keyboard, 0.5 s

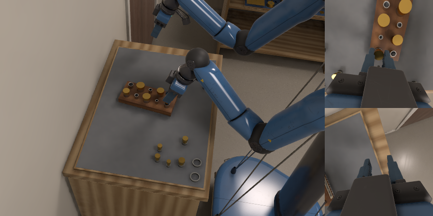R 12 957 1182, -32 94 10, 31 0 95, 40. L 60 978 841, -35 93 11, 31 1 95, 23. Base. Camera 1070, 3 78 63, 100 -4 0

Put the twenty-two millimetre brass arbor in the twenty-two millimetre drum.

L> d2 f8 k1 x10
